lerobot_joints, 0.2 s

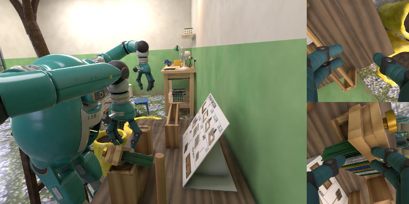R joints 79 78 -55 128 96 -89 -98, 374 -223 214, -1 5 -100, -97 23 2, 38, tips 0 -28 145, 12 28 146, -12 27 146. L joints 112 103 -82 137 -69 86 -153, 315 297 291, 0 0 -100, -86 51 0, 46, tips 0 32 145, 12 -31 146, -12 -31 146. Torso joints 456. Base. Camera 589 -726 504, -21 94 -28, 98 20 -6
{"right_j1.pos": 79.3, "right_j2.pos": 78.3, "right_j3.pos": -55.1, "right_j4.pos": 128.1, "right_j5.pos": 96.0, "right_j6.pos": -89.0, "right_j7.pos": -98.2, "right_grip.pos": 30, "right_thumb_x.pos": 0.0, "right_thumb_y.pos": -27.9, "right_thumb_z.pos": 145.4, "right_index_x.pos": 11.5, "right_index_y.pos": 27.6, "right_index_z.pos": 146.1, "right_middle_x.pos": -11.5, "right_middle_y.pos": 26.8, "right_middle_z.pos": 146.4, "left_j1.pos": 112.2, "left_j2.pos": 102.8, "left_j3.pos": -81.6, "left_j4.pos": 136.7, "left_j5.pos": -68.8, "left_j6.pos": 86.4, "left_j7.pos": -153.1, "left_grip.pos": 36, "left_thumb_x.pos": 0.0, "left_thumb_y.pos": 32.0, "left_thumb_z.pos": 145.1, "left_index_x.pos": 11.5, "left_index_y.pos": -30.9, "left_index_z.pos": 146.4, "left_middle_x.pos": -11.5, "left_middle_y.pos": -31.0, "left_middle_z.pos": 146.1, "t1.pos": 455.5, "forward.pos": 0.0, "left.pos": 0.0, "turn_left.pos": 0.0}

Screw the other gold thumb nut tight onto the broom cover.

{"right_j1.pos": 79.2, "right_j2.pos": 78.5, "right_j3.pos": -55.3, "right_j4.pos": 128.2, "right_j5.pos": 95.7, "right_j6.pos": -89.0, "right_j7.pos": -98.2, "right_grip.pos": 24, "right_thumb_x.pos": 0.0, "right_thumb_y.pos": -22.9, "right_thumb_z.pos": 145.4, "right_index_x.pos": 11.5, "right_index_y.pos": 23.7, "right_index_z.pos": 146.9, "right_middle_x.pos": -11.5, "right_middle_y.pos": 21.8, "right_middle_z.pos": 146.4, "left_j1.pos": 112.2, "left_j2.pos": 102.7, "left_j3.pos": -81.7, "left_j4.pos": 136.7, "left_j5.pos": -68.8, "left_j6.pos": 86.4, "left_j7.pos": -153.0, "left_grip.pos": 36, "left_thumb_x.pos": 0.0, "left_thumb_y.pos": 32.1, "left_thumb_z.pos": 145.0, "left_index_x.pos": 11.5, "left_index_y.pos": -31.6, "left_index_z.pos": 146.3, "left_middle_x.pos": -11.5, "left_middle_y.pos": -31.1, "left_middle_z.pos": 146.1, "t1.pos": 455.5, "forward.pos": -0.1, "left.pos": -0.2, "turn_left.pos": 0.0}
